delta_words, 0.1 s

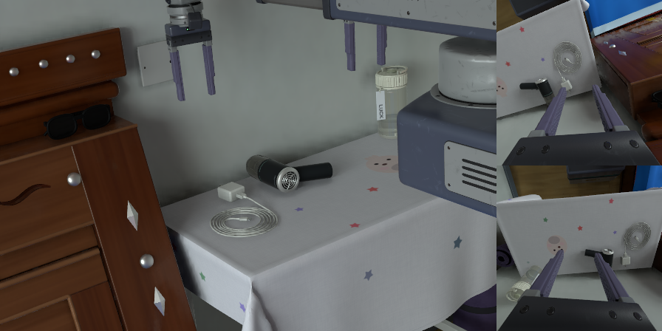R 207 397 1600, -3 100 1, -91 -2 -41, 61. L -143 397 1497, 0 100 0, -93 0 -36, 51. Camera 678, -4 35 94, 99 10 0

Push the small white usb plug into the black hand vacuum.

R left 16 up 1 away 11 cw 15 tipleft 3 close 9 L right 17 near 3 cw 20 tipright 1 close 25
